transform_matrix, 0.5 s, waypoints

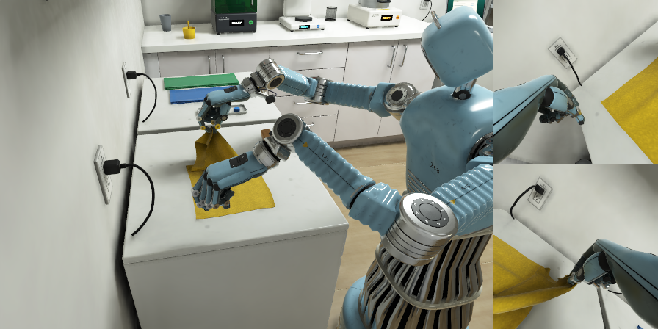R 680 -302 110, 18 0 -98, 98 0 18, 0, tips 18 76 127, 18 92 127, 7 68 80, -9 64 58, -22 63 51. L 706 37 84, 3 0 -100, -100 5 -3, 6, tips 17 -67 126, 16 -110 127, 6 -69 81, -9 -63 72, -21 -61 63. Camera 766 667 600, -17 -82 -54, -98 20 0
right matrix: -0.005 0.984 0.180 0.680 1.000 0.005 0.000 -0.302 -0.001 0.180 -0.984 0.110; gripper: 0.000; thumb: 0.018 0.076 0.127; index: 0.018 0.092 0.127; middle: 0.007 0.068 0.080; ring: -0.009 0.064 0.058; little: -0.022 0.063 0.051
left matrix: -0.046 -0.999 0.029 0.706 -0.999 0.046 -0.002 0.037 0.000 -0.029 -1.000 0.084; gripper: 0.006; thumb: 0.017 -0.067 0.126; index: 0.016 -0.110 0.127; middle: 0.006 -0.069 0.081; ring: -0.009 -0.063 0.072; little: -0.021 -0.061 0.063

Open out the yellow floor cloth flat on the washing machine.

right matrix: 0.002 0.980 0.198 0.676 1.000 -0.001 -0.002 -0.355 -0.002 0.198 -0.980 0.038; thumb: 0.017 0.084 0.124; index: 0.019 0.085 0.125; middle: 0.007 0.068 0.077; ring: -0.010 0.065 0.058; little: -0.021 0.062 0.051
left matrix: -0.009 -1.000 0.003 0.720 -1.000 0.009 0.001 0.017 -0.001 -0.003 -1.000 0.072; thumb: 0.016 -0.068 0.126; middle: 0.005 -0.069 0.081; little: -0.020 -0.061 0.062
